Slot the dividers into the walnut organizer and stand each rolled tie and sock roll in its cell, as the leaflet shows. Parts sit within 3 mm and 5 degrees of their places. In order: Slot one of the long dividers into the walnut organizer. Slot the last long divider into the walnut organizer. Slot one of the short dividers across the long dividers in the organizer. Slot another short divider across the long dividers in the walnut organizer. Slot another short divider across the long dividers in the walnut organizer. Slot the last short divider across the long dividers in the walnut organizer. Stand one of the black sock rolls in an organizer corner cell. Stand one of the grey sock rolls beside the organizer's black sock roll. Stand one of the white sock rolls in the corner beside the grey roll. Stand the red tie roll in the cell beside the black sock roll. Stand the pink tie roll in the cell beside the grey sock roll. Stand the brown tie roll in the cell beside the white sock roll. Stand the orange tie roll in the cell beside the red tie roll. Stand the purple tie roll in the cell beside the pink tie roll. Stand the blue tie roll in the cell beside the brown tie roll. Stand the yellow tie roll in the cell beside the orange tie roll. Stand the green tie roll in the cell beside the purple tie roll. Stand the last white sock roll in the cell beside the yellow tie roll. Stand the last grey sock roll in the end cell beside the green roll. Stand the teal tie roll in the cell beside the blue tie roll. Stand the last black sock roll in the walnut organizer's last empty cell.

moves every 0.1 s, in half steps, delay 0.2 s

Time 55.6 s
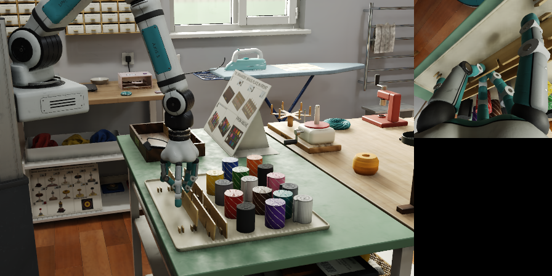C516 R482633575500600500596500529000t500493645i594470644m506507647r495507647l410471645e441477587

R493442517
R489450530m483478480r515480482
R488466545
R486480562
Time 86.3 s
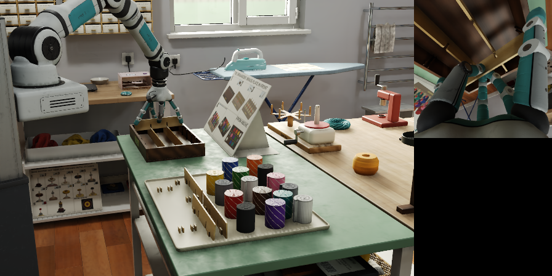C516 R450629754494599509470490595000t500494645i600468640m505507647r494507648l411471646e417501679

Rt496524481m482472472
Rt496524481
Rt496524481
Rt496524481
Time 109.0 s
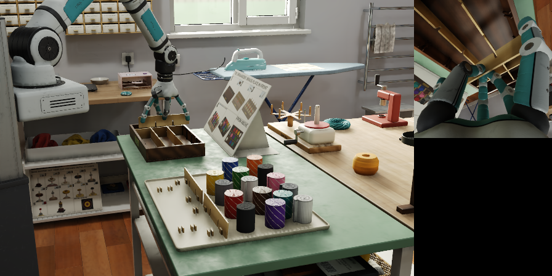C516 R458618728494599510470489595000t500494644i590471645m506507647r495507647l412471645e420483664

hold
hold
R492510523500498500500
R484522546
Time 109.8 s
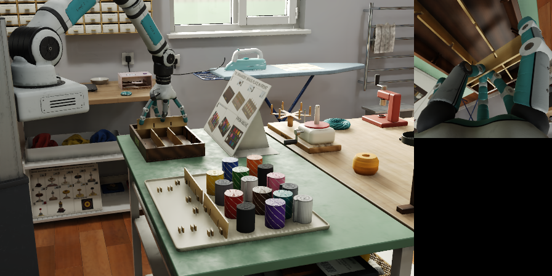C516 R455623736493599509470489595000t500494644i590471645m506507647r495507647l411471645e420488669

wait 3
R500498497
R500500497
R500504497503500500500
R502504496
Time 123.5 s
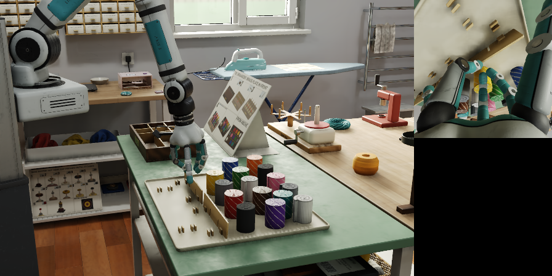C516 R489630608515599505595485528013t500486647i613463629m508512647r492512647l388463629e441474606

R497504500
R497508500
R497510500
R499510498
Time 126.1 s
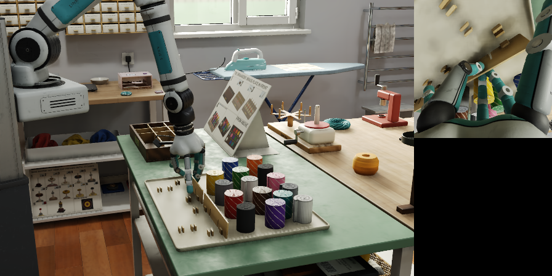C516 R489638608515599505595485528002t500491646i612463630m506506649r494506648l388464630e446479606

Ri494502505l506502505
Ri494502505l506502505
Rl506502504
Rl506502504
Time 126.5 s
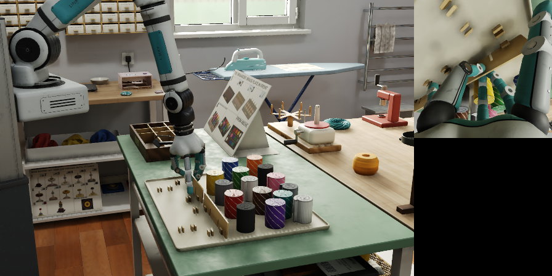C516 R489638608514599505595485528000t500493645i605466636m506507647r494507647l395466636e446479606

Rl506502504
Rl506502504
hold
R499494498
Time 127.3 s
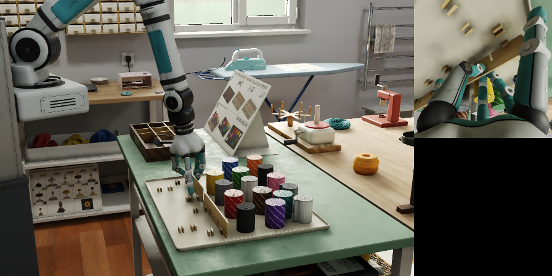C516 R489636608515599505595485528000t500493645i601467640m505507647r494507647l407470644e445479606

R497480500
R494476499
R494464502
R492448506
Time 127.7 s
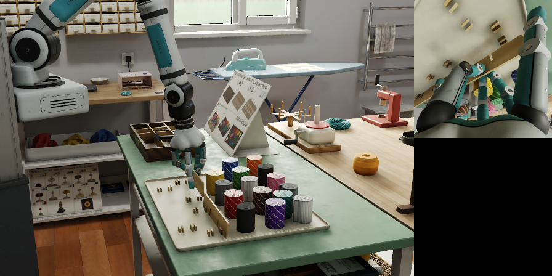C516 R489632608515599505595485528000t500494645i601467640m505507647r494507647l407470644e443476606

R488436511
R484442522500498500500
R482462530500494500500
R480478541500486500500
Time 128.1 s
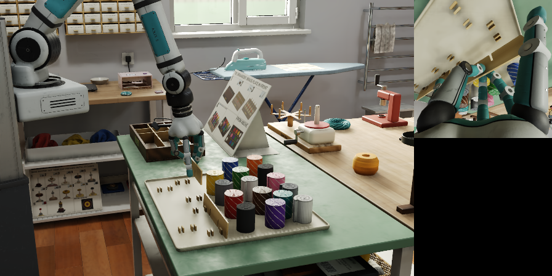C516 R488622609515599505595485528000t500494645i600467640m505507647r494507647l407470644e435468607

R480484554502474499500
R479486567502466499500
R476488576502464499500
R476488584502464499500
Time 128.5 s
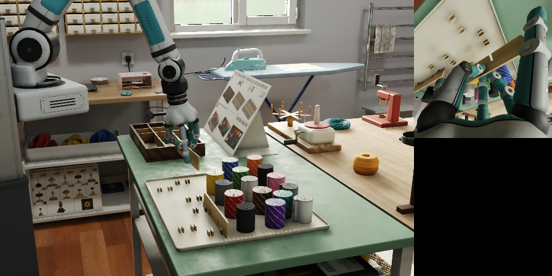C516 R484616618515599506591484538000t500494645i600467640m505507647r494507647l407470644e428463611

R476490589502464499500
R477492591502464499500
R477494591503464500500
R478496590503464500500
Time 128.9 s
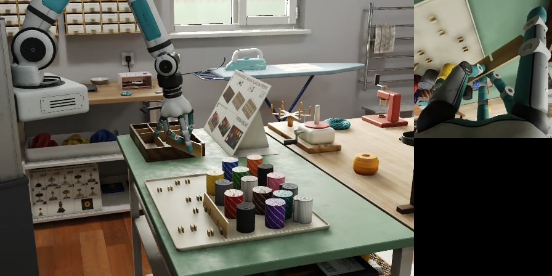C516 R479614637513599510577483561000t500494645i600467640m505507647r494507647l407470644e425462619

R479498584504464499500t500523482i499500501r517479480l499500499
R481498580504464499500
R482498577503464500500m485480481l500500499
R483500576502464499500l502500501
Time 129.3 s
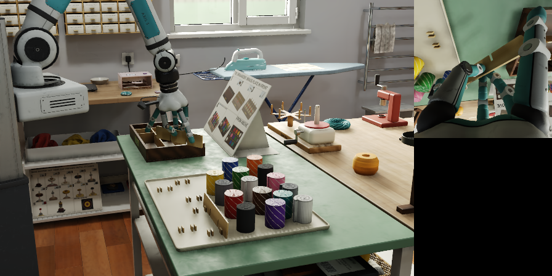C516 R474614656510598515558482580000t500494645i600467640m505507647r494507647l407470644e423462627

R485500575503464498500l504501502
R485504575503464500500
R486504577503464500500
R487508578503464500500
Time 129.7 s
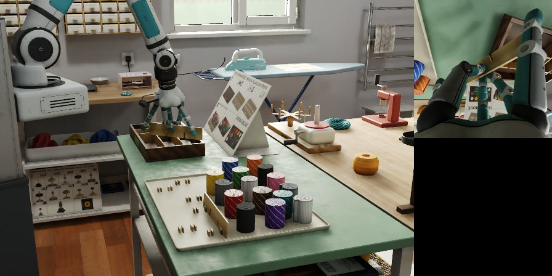C516 R470614673507598518534481592000t500494645i598468641m506507647r495507647l408470644e422464634

R487508578503464500500
R485510575503464500500
R484512573504464499500
R484514573504464499500
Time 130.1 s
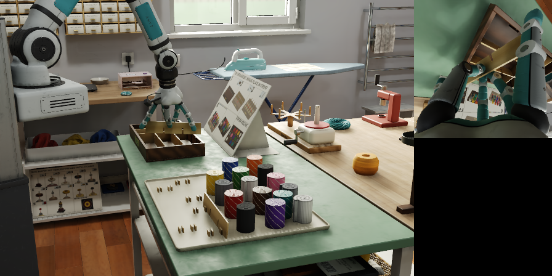C516 R467616691501598520508480598000t500494645i598468641m506507647r495507647l410471645e423469643

R482514570504464502500
R481516566503468500500
R482520557503476500500
R485520548503484500500
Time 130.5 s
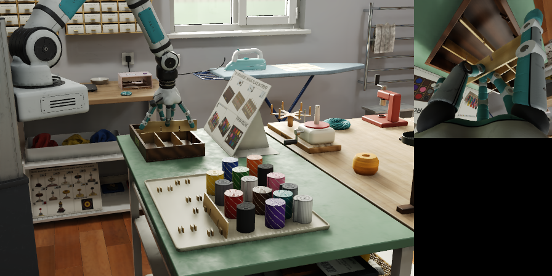C516 R462619707495598521481478596000t500494645i598468641m506507647r495507647l410471645e424475652

R489518535
R492512523
hold
Rt500523483m484480482r517478479l501500500
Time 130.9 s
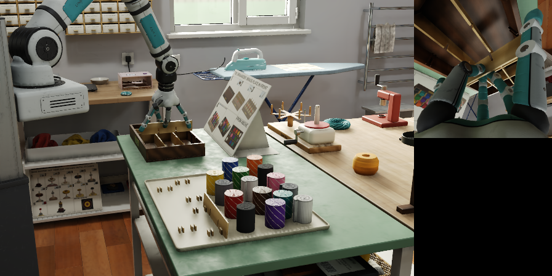C516 R459624718492597521469477592000t500494645i598468641m506507647r495507647l410471645e424481659

hold
hold
R499498498
hold
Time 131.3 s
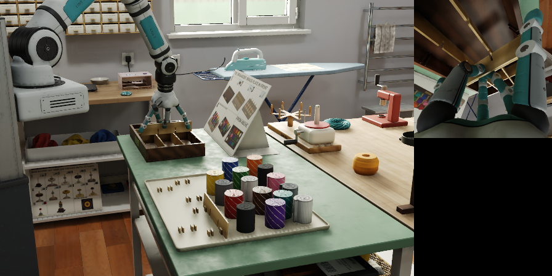C516 R459625720492597521469477592000t500494645i598468641m506507647r495507647l411471645e424482660

R498500497499500498500
R498502497496502498500
R498504497495502496500
R498506497495502496500
hold
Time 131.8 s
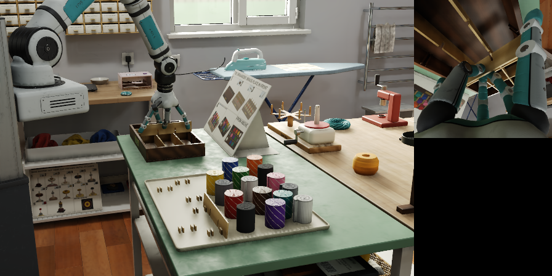C516 R458625720493598520470479593000t500494645i598468641m506507647r495507647l411471645e424482660

hold
R500498497
hold
hold
hold
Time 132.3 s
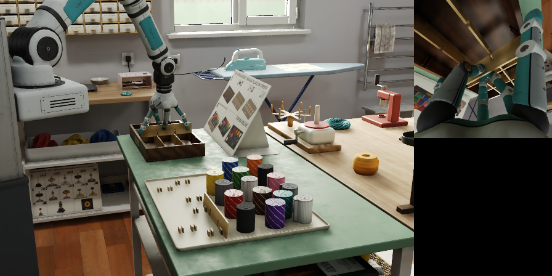C516 R458626720495598518470481594000t500494645i598468641m506507647r495507647l411471645e423482661

hold
R501498494
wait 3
R499498498
hold
R500498500
R498498501
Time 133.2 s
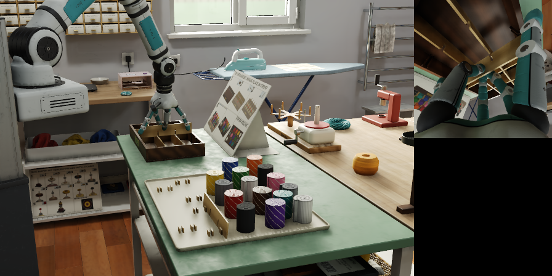C516 R458626719495598518470481594000t500494645i598468641m506507647r495507647l411471645e423482661

R497500500
R499502498
R500504497
R500504497
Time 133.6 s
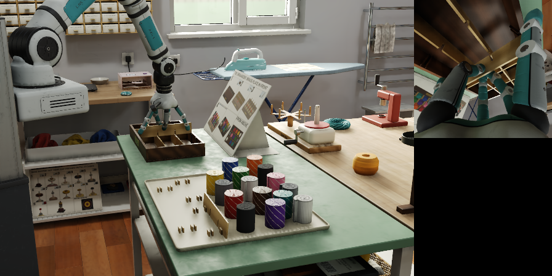C516 R458627720495598518470481594000t500494645i598468641m506507647r495507647l411471645e423483662

R499504496
R500504497
R500502497
R499500498t501523483m484481483r517477478
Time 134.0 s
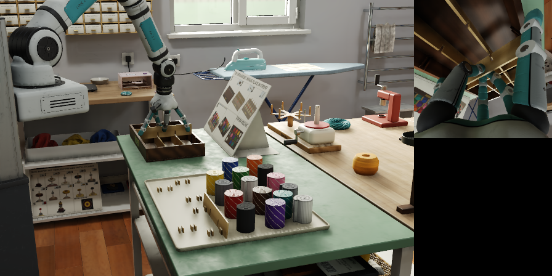C516 R458628720495598518470481594000t500494645i598468641m506507647r495507647l411471645e424484662

hold
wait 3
R500498497
R500502497
R500504497
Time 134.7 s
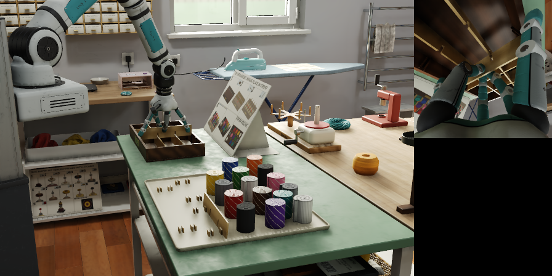C516 R458629720495598518470481594000t500494645i598468641m506507647r495507647l411471645e424484662

R500504497
R500504497
R499504498t501522483r518477478
R499502498t501522483
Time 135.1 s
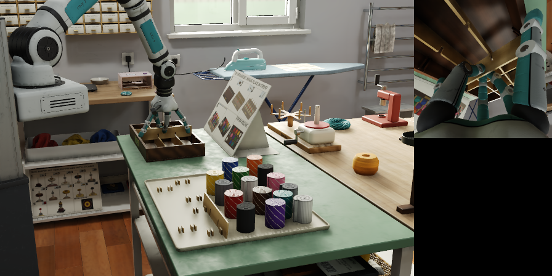C516 R458630720495598518470481594000t500494645i598468641m506507647r495507647l411471645e424485663

Rt501522483
Rt501522483
Rt501522483
Rt501522483
Rt501522483r518477477
Rt501522483
Rt501522483
Rt501522483
Rt501522483
R498500497t501522483
Rt502522483
Rt502522483
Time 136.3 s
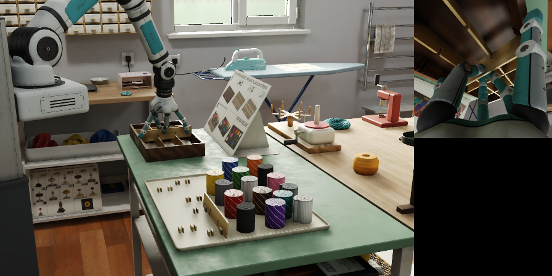C516 R458630720495598518470481594000t500494645i598468641m506507647r495507647l411471645e425485663

Rt502522483
Rt502522483
Rt502522483
Rt502522483
Rt502522483
Rt501513492m491489492r511486489
Rt500501499i501500500m499499499r501499499
Rt500499500m500501500r500501500
hold
Rt500500499m500500499r500500499
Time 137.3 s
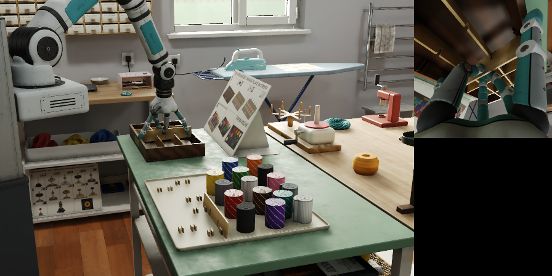C516 R458631720495598518470481594002t500493645i598468641m506508648r494508647l411471645e425485663

Rt500500499i499500501m500500499r500500499
Rt500496499m502503499r498502499
Rt500493500i507498495m502504499r498503499l489496494
Rt500493501m502503499l484495491
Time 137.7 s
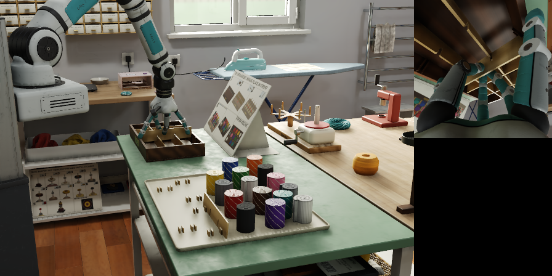C516 R458631720495598518470481594007t500491645i598468641m508510648r493510647l411471645e425485663

Rt500497502i511497491l483495489
Rl488496491
Ri507498494l491497493
Ri507498494l494498495
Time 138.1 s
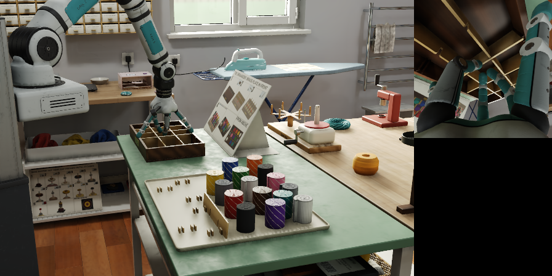C516 R458631720495598518470481594015t500484646i606466636m509513646r491512646l395466636e425485663

Ri506498494
Ri503499497
Ri502499498
Ri503499497
hold
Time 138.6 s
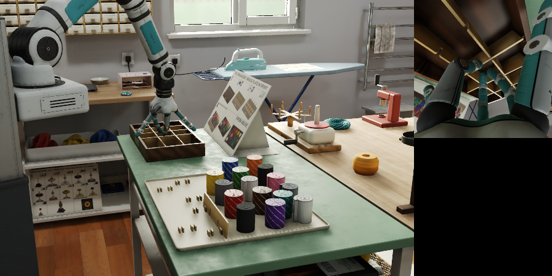C516 R458631720495598518470481594015t500485647i611464631m510513646r491512646l387463629e425485663

Ri501499499
R501488492i501499498
R505470479
R509458464500506500500t500501500i501500499m499498500r501499500
R513458446500518500500t500503499m498498499r502498499
R517466431500526500500t500501500m499500500r500499500
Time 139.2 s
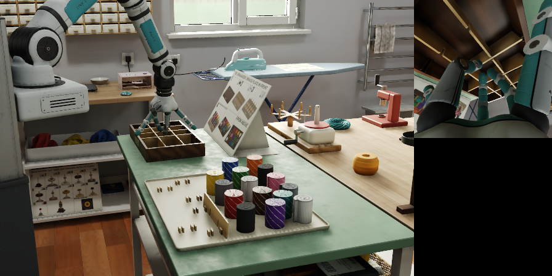C516 R459628718495598518470481594015t500485647i611464631m510513646r491512646l387463629e424483661

R520474422500532500500i504499496m499500500
R518480416498536501500
R516484409498536501500i503499497
R517484404499534498500i503499497
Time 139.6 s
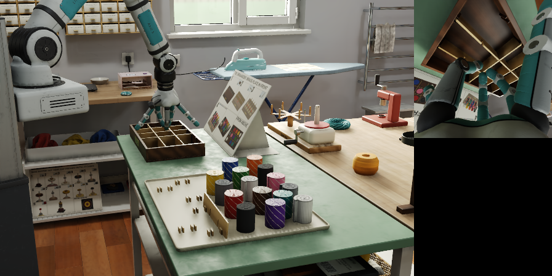C516 R462621704498598519487481597012t500486646i611464631m508512646r492511646l387463629e423475652

R517486401497534500500
R518488398498536501500
R517490397498536501500
R517492394498536501500
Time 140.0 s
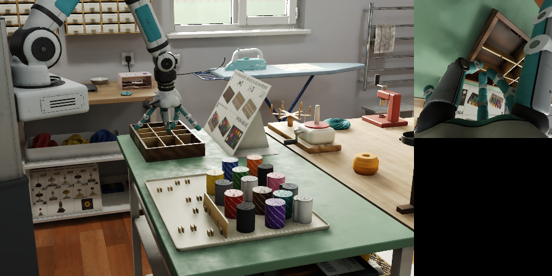C516 R467618684503598518513482597013t500486647i611464631m508512646r491511646l387463629e423468641

R517494394497534500500
R518494396499534498500
R518496396500536500500
R519498397498536501500
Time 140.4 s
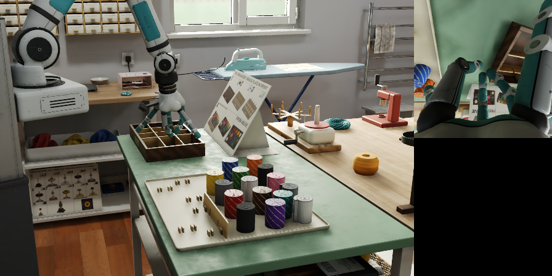C516 R471616662507598516539483590013t500486647i612464630m508512646r491511646l387463629e424464630

R523498399497536500500
R523500402497536500500
R523500402498534501500
R523500402498534501500
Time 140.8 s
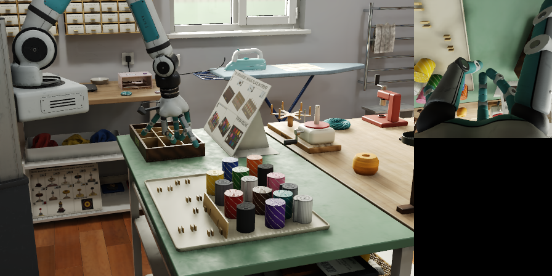C516 R476615640510598514562483577013t500486647i612464630m508512646r491511646l387463629e425463620

R523502399497536500500
R522502398497536500500
R523502399498536501500
R526504400498536501500
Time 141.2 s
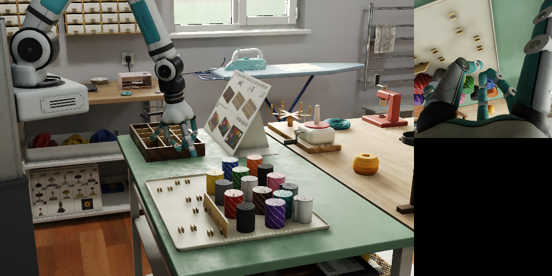C516 R482616619513599510580484558013t500486647i612464630m508512646r491511646l387463629e428463610

R527508401498534501500
R527510401497528500500
R527510404497516500500
R529510407
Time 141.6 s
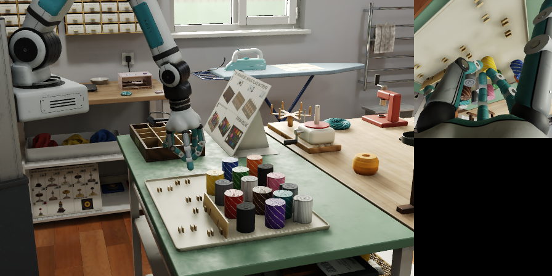C516 R488617597514599506592485535013t500486647i612464630m508512646r491511646l387463629e431466600

R530512412
R530512415
R531514421
R533518429
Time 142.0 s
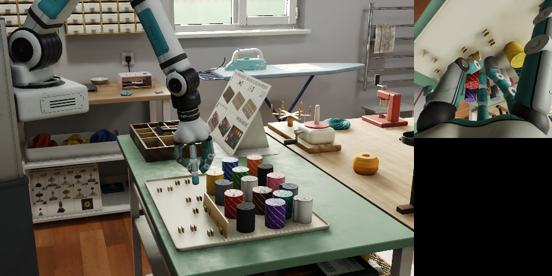C516 R495620577514599505595485528013t500486647i612464630m508512646r491511646l387463629e435471590

R529528442
R524534455
R518534467
R510524480
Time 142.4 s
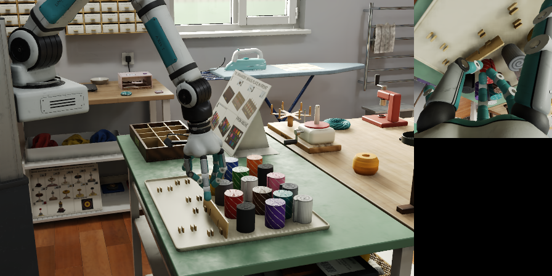C516 R502624561514599505595485528013t500486647i612464630m508512646r491511646l387463629e440478581

R503510490
R499500498
hold
hold
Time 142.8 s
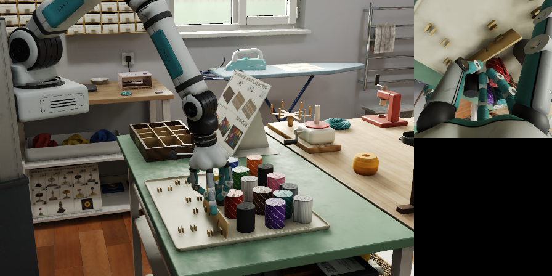C516 R505630556514599505595485528013t500486647i612464630m508512646r491511646l387463629e443484578

hold
hold
R496498505
hold
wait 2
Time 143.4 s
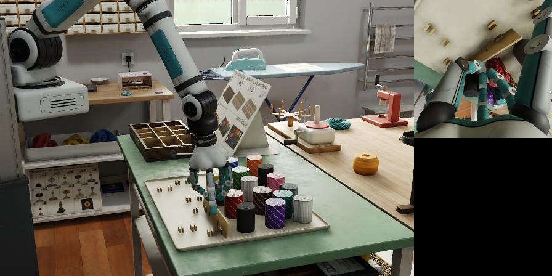C516 R505630557515599504595485528013t500486647i612464630m508512646r491511646l387463629e443484578

hold
R497502500502500499500
R497506500
R497510500500500497500
R500510500
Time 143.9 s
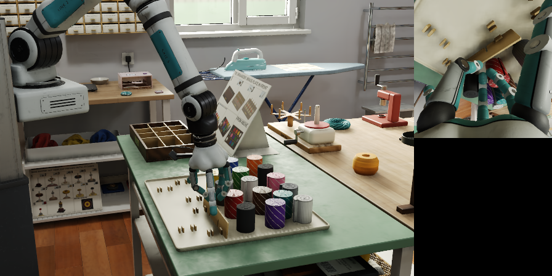C516 R505631557515599505595484528013t500486647i612464630m508512646r491511646l387463629e443484578

R497510500500500497500
R498510501500500497500
R498510501500500497500
R498508501500500497500
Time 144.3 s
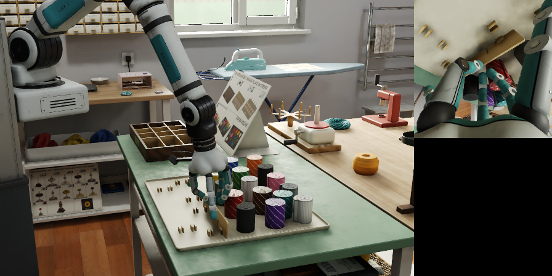C516 R505633556517598505594483528013t500486647i612464630m508512646r491511646l387463629e444486577

R497510500500500497500
R497510500500500497500
R498508501
R497506502500500497500
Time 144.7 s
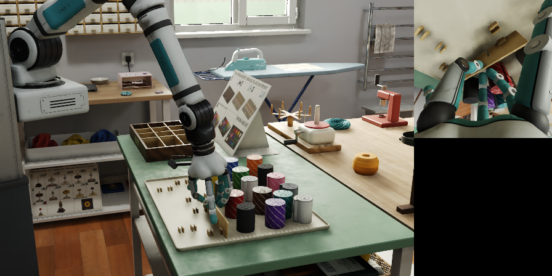C516 R505636556518598506594481528012t500486647i612464630m508512646r491511646l387463629e445487576

R498504501
hold
hold
hold
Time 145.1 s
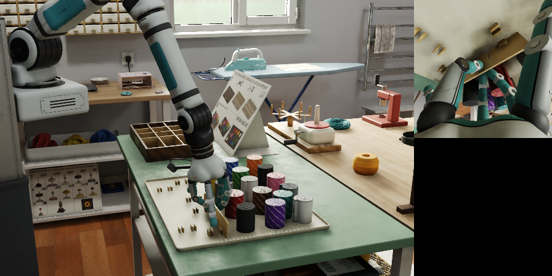C516 R505637556520598506594479528012t500486647i612464630m508512646r491511646l387463629e446488575

Rt500503500i501500499m499498500r502498500
Rt500505500m498497500r503497500
Rt500501500m498497500r503496500
R498498501t500499499i502499498m497496500r503496500
Rt500499499m497496500r504495500
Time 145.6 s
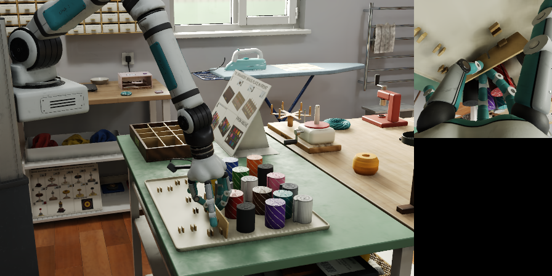C516 R505637556520598506594480528009t500488647i611464631m507510646r493509647l387463629e446488575

Rm496496501r505495502
Rm495495502r505495501
Rt500507497i500500499m495495496r506495494
Rt500516491i498501502m490488487r511487486l503501503
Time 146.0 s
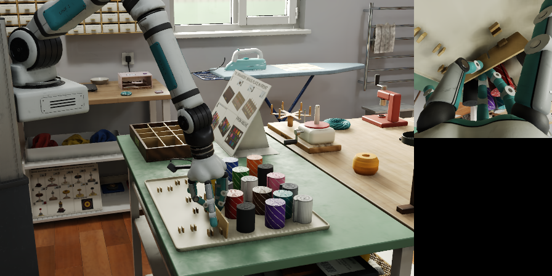C516 R505637556520598506594480528006t500486647i612464630m507507649r494506651l387463629e446488575

Rt500524483i495502504m485483479r516482479l506502505
Rt500524481i494502505m484482479r517480478l507503506
Rt500522484i494502505m484481481l506502505
Rt500521485i494502505r516480480l506502505
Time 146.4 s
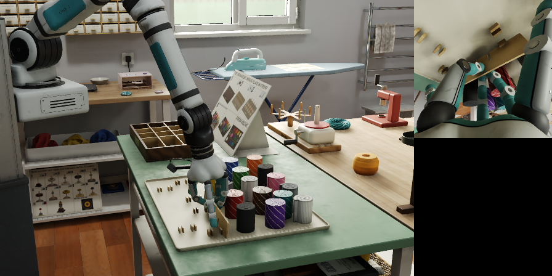C516 R505637556519598506594480528000t500491644i607465634m506505646r495504647l392465633e446488575

Ri494502504l506502505
Ri497501502l506502504
Ri499500501l503501502
Ri497501502
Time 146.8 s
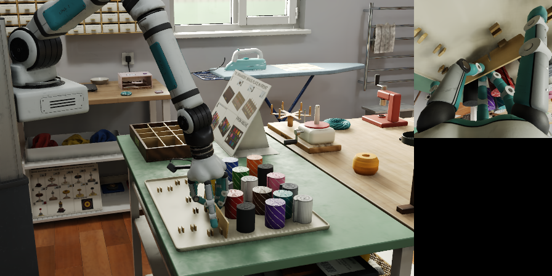C516 R505637556519598506594480528000t500491644i600468640m506505646r495505647l399467639e446488575

R500494503t500520485i497501502m484481481l502501501
R500486503
R500480503l503501502
R498480501l503501502
R498482501
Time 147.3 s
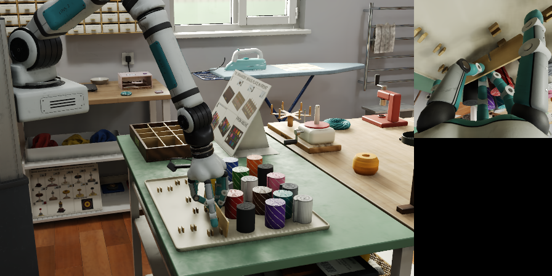C516 R505636556519598506594480528000t500491644i597468642m506505646r495505647l403469641e445488576

R497480500
R497472502
R494460505
R491446509
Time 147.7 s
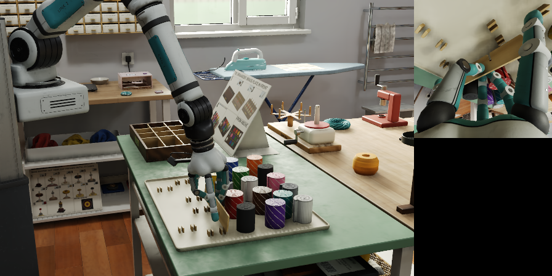C516 R505632556520598506594479528000t500492644i597468642m506505646r495505647l405470643e444485576

R486438515
R483444524t500519486i499500500m483481480
R481462536
R480480544500494500500i498500501
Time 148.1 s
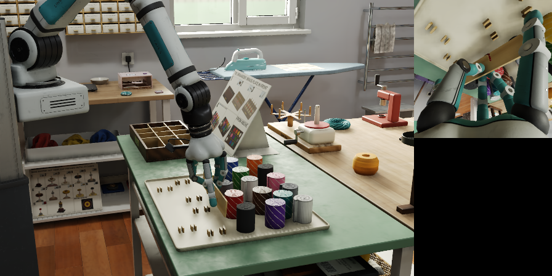C516 R504622558520598506594479528000t500492644i597469642m506505646r495505647l406470643e438477580

R478486555500484500500i497501502
R476488566502478499500
R476488576502474499500
R474490583502470499500
